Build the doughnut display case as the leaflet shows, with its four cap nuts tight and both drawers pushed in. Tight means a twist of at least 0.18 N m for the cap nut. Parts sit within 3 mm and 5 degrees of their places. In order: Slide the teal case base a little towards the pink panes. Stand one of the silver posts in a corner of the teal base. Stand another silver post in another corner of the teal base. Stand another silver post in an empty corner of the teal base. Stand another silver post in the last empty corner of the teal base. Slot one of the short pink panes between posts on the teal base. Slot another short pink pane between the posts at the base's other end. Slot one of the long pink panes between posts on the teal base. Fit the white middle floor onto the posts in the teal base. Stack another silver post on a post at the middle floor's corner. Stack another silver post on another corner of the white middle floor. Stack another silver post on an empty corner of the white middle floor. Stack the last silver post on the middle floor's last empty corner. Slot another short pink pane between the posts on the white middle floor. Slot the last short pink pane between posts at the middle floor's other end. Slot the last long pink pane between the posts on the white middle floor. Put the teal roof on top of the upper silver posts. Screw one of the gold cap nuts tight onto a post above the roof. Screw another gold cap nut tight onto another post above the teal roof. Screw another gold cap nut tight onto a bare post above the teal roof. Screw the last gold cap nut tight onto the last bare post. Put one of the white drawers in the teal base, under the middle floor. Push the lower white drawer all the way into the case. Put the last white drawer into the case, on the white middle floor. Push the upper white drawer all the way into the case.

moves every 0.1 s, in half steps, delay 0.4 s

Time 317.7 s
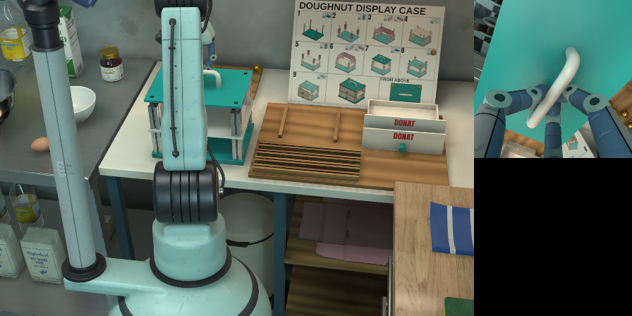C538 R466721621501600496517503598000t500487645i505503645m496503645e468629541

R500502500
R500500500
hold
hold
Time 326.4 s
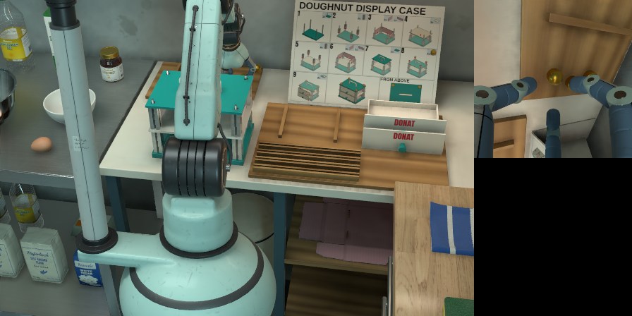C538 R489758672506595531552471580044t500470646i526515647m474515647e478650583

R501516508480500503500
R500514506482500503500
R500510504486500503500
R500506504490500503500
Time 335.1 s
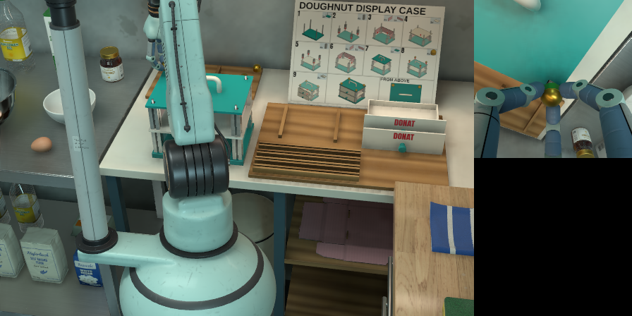C538 R442725642499600501402499518019t500481645i514508644m485509644e462632563

R500502500
R502502500
R502504500
hold
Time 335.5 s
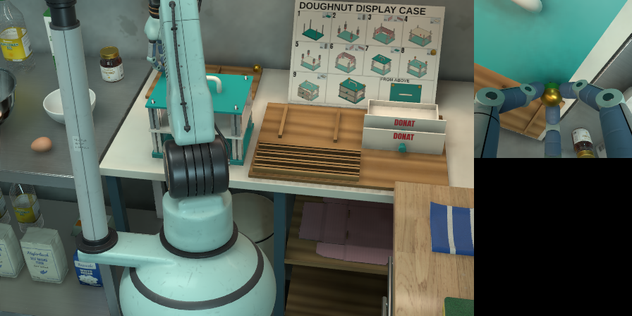C538 R442726642499600501402499518019t500481645i514508644m485508644e462632563

R500502502
R500504500
R500504500
R500504500
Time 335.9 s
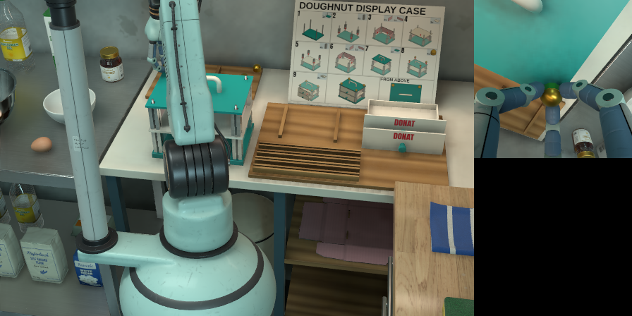C538 R443727642499600501402499518019t500481645i514508644m485508644e463632563

hold
R500502500
R500504500
hold
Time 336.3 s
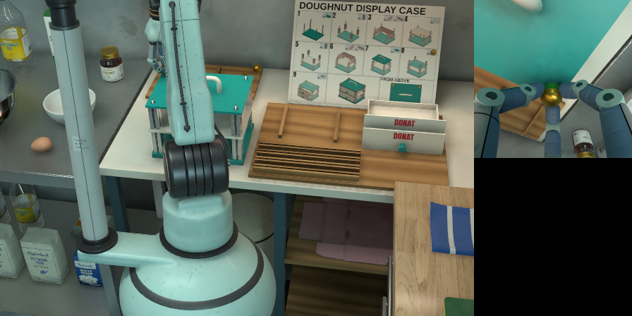C538 R443727642499600501402499518019t500481645i514508644m485508644e462632563

R500502500
R500502500
hold
R500502502
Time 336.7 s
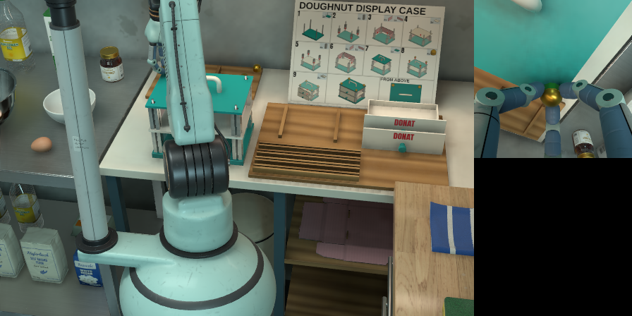C538 R443728642499600501402499518019t500481645i514508644m485508644e462632564

R500502502
R500502502
hold
R500500500
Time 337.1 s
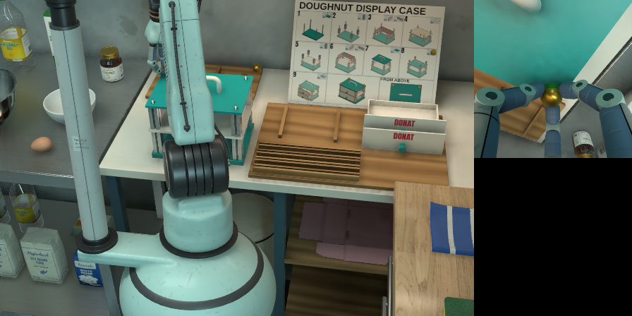C538 R443729642499600501402499518019t500481645i514508644m485508644e462632564

R500500502
hold
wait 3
Rt500509496i490493494m509494496
Rt500504498i495496497m504497498
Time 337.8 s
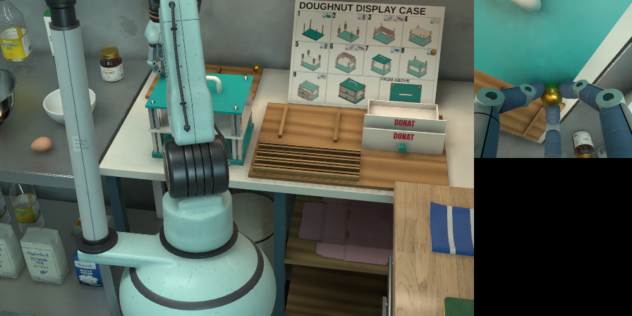C538 R442729642499600501402499518021t500480645i515508645m485509645e462632564

Rt500499500i501500500m499500500
Rt500498500i502501500m498501500
hold
R502502500
R502504500
Rt500501500
hold
Ri499499500
hold
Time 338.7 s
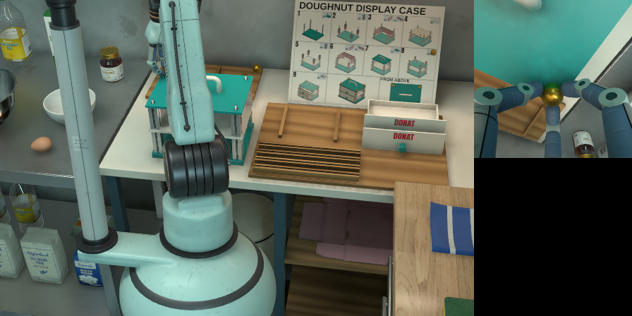C538 R443729642499600501402499518024t500478645i517510645m484509645e462632564

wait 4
R500500498i498499499
hold
hold
Rt500498501i502501501m497502502
Rt500501502i503502502m501500502
Ri503502502
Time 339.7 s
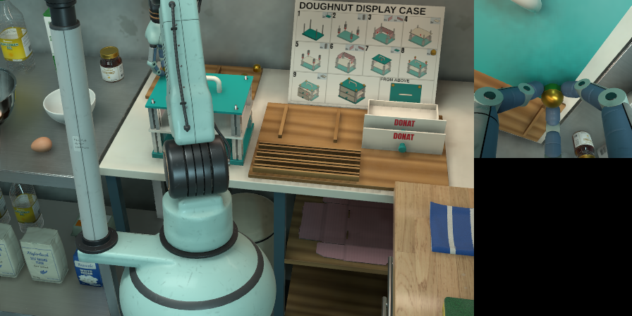C538 R443729642499600501402499518024t500479645i517510645m483510645e462632564

Rt500503501m503498501
Rt500505500m504497500
Rt500503500m501499500
Rt500503498i496497498m505497497
Rt500506496i491495496m509495495
Rt500509496i489493495m512493494
Rt500506498i495497498m507495496
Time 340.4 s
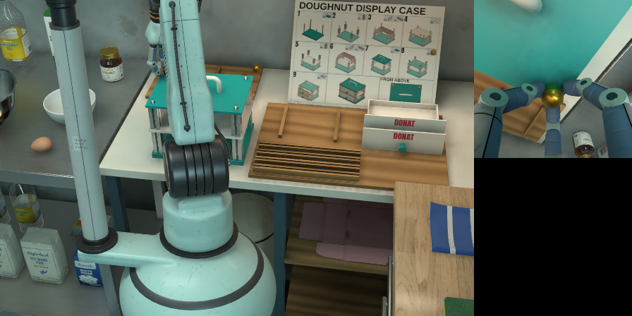C538 R443729642499600501402499518024t500481647i519511647m484510647e462632564

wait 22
R500500500500502500500
R500500500500514500500
R500500500500526500500
R500500500500530500500
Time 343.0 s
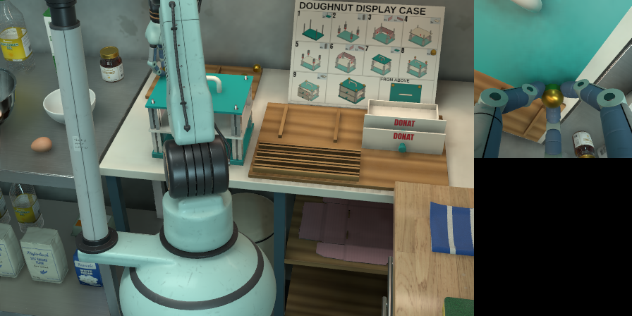C538 R443729642499600501402499518020t500481646i516509645m485509646e462632564

R500500500500530500500
R498500500500532500500
R498500500500532500500
R500500500500530500500
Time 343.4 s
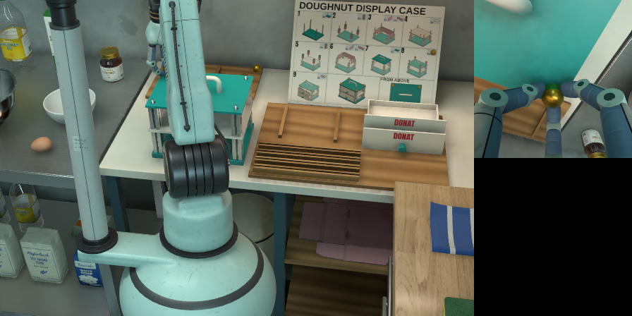C538 R443729642499600501406499533020t500481646i516509645m485509646e462632564

R500500500500530500500t500507497i493497497m508494496
R500500500500532500500t500506498i494498498m506495497
R500500500500532502500
R500500500500532502500
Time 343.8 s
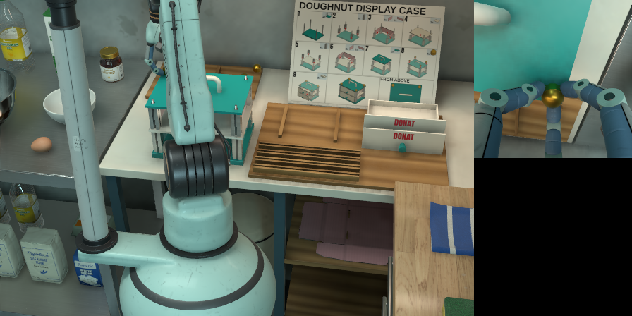C538 R443729642500600501416499554020t500481647i516509645m485509646e462632564

R498500500500530500500t500506497
R498500500500530500500
R500500500500530500500
R500500500500530500500t500507497i494497497m508494496
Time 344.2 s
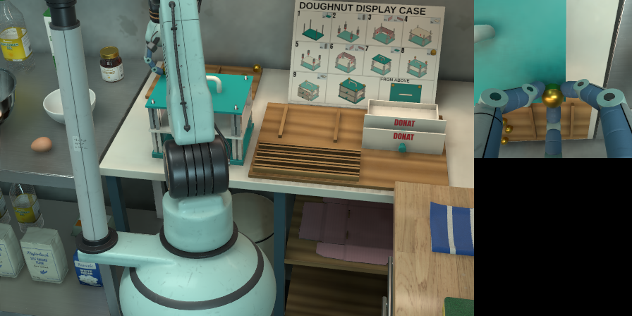C538 R443729642499600501431499572020t500481647i516509646m485510646e462632564

R500500500500532500500t500506498i495498498m507495497
R500500500500532500500
R500500500500528502500
R500500500500516502500
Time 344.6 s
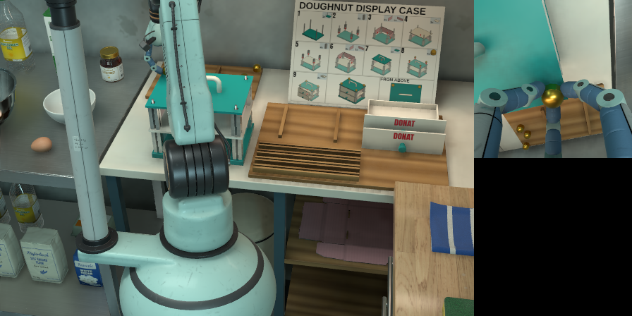C538 R443729642500600501449499586020t500481646i516509645m485509646e462632564

R500500500500506500500
hold
hold
R500500500500506500500
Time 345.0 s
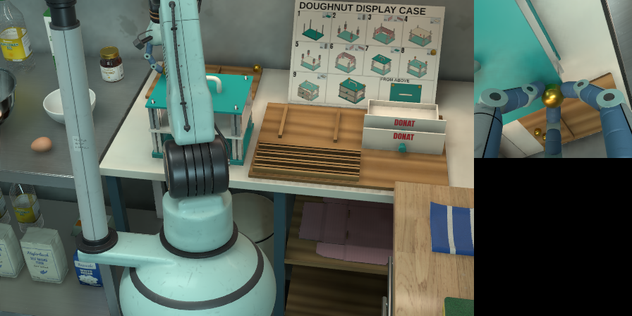C538 R443729642499600501466499594020t500481647i516509646m485509647e462632564

R500500500500536500500
R500500500500564500500
R500500498500576502500
R500500498500576502500i494497497m507494496
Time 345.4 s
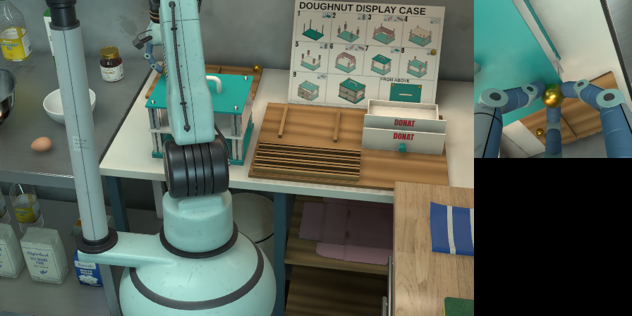C538 R443729642499600501468499595020t500481647i516509646m485509647e462632564

R500500500498578500500
R500500500498578500500t500506497m508493495
R500500498500578500500t500507497i493496496
R500500498500578502500t500506497i494496497m507493496
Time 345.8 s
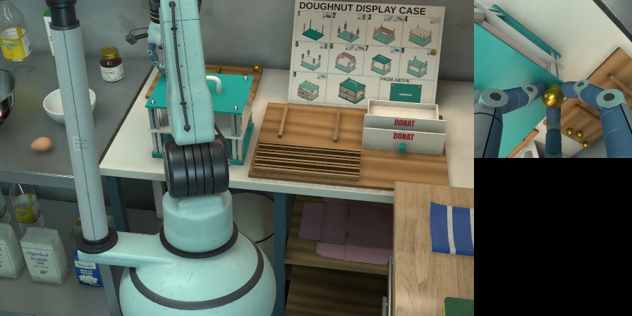C538 R443729642499600501519499598020t500481647i516510646m485510647e462632564

R500500500500578502500t500507497i492496496m508493495
R500500500500576500500t500508497i491495496m509492495
R498500498500576500500
R498500498500578500500t500505498i495497498m505494497
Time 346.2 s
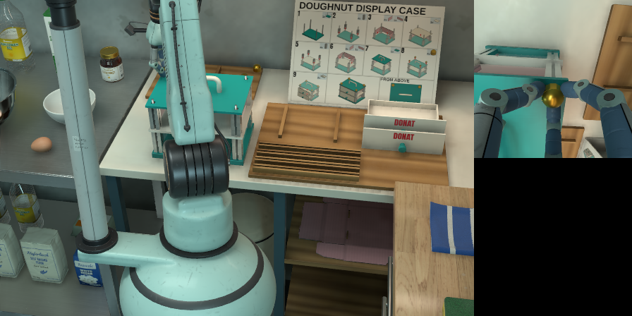C538 R443729642499600501571500571020t500482646i516509645m485509646e462632564

R500500500498578502500
R500500500498578502500t500506497i493496497m507493496
R500500500500578500500t500507497i492496496m508493495
R498500498500578500500t500507497i493497497m507493496
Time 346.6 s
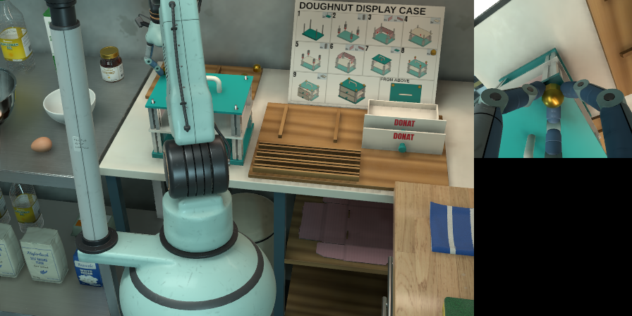C538 R443729642500600501598500521020t500482646i516509645m486509646e462632563

R498500498500578500500t500508497m508493496
R498500500500570500500t500508496i491495495m509492495
R498500500500542500500
Rt500507497i493496497m507493496
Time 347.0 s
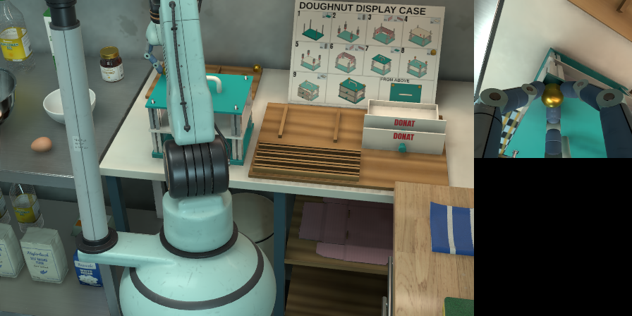C538 R443729641499600501593501463020t500481646i516509645m486509646e462632564

R500500500t500506498i494497498m505493497
Ri495497498m505494497
Rt500504498i496498498m503496498
Rt500501499i499499499m501499499
